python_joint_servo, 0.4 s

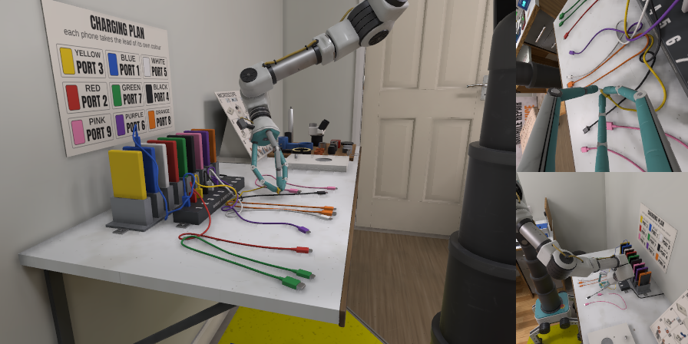R joints 41 47 -67 74 105 -78 69, 421 -237 36, -37 56 -74, 41 -62 -67, 9, tips 0 -15 199, 7 5 201, -8 5 201. Torso joints 520. Base. Camera 214 562 286, 30 -92 -25, -95 -30 -2
arm.servo_j([0.714, 0.820, -1.166, 1.294, 1.833, -1.369, 1.200])
arm.gripper.move(0.009)
arm.move_thumb(0.000, -0.015, 0.199)
arm.move_index(0.007, 0.005, 0.201)
arm.move_middle(-0.008, 0.005, 0.201)
torso.move(0.520)
base.move(0.000, 0.000, 0.000)

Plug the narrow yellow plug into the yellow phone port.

arm.servo_j([0.779, 0.732, -1.236, 1.245, 1.747, -1.540, 1.004])
arm.gripper.move(0.006)
arm.move_thumb(0.000, -0.016, 0.199)
arm.move_index(-0.006, 0.003, 0.197)
arm.move_middle(0.005, 0.005, 0.197)
